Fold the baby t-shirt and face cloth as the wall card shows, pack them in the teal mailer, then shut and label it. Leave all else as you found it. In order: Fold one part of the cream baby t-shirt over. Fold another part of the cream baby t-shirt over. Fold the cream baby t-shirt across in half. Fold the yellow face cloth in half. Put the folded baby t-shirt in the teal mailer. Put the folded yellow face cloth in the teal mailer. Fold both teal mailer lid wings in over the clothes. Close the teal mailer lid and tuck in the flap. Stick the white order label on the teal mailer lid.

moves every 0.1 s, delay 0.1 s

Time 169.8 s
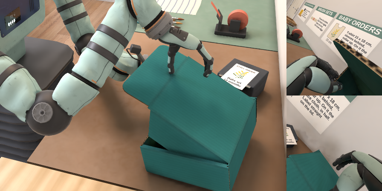C539 R526606403516599496595484473068t512498604i518579605m503579605e452608368 L532623425579509439439500421000t512468605i518456605m503456605e450643493

hold
Rt502502501
R499501501
Rt503501501
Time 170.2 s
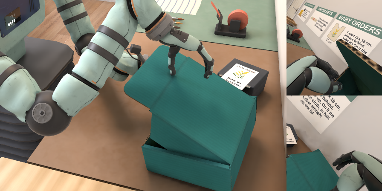C539 R526607403516599495595483474065t511501604i518579605m503579605e452609368 L532623425579509440439500421000t512468605i518456605m503456605e450643493

hold
Rt503501500
R500499501t503501500
R500497501
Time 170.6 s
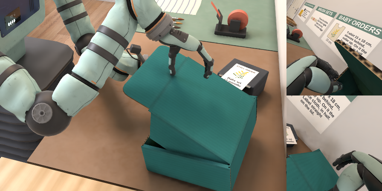C539 R526607403516599495595483474066t512500605i518579605m503579605e452609368 L532623425579509440439500421000t512468605i518456605m503456605e450643493

R500495501t504501500
R500493501500500500500
R500492501t503499500
R500492501500500500500
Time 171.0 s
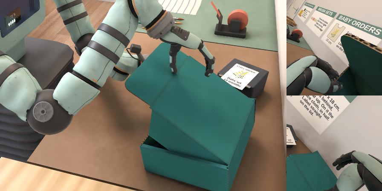C539 R527605403516599496595484474064t514502605i518579605m503579605e453608369 L532623425579509440439500421000t513468605i518456605m503456605e450643493

R500491501500500501500t500498500
R501491502t499498500
R501490502500500501500t498499500
R501490501t498499500
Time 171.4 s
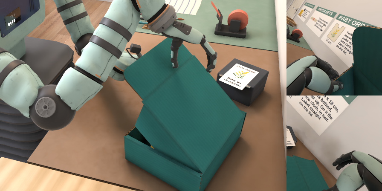C539 R527602403515599496595485474066t515501605i518579605m503579605e454605370 L532623425579509439439500421000t514468605i518456605m503456605e450643493

R501490501501500501500
R501490501
R502490502500500501500 Lt501491497m500503499
R502490502500500501500
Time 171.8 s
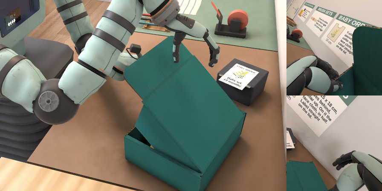C539 R528598403513599497596487474067t513500605i518579605m503579605e456603371 L532623425579509439439500421000t514468605i518456605m503456605e450643493

R503489503
R503489503500500501500
R503489504500500501500
R504490504501500501500
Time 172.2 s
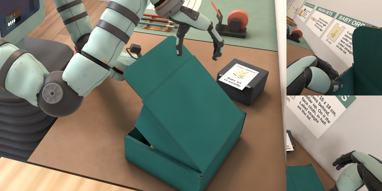C539 R530594404511599497596488474067t513500605i518579605m503579605e459599373 L532623425579509439439500421000t514468605i518456605m503456605e450643493

R504490505501500501500
R504491505500500501500
R504491506500500501500
R504491508500500502500
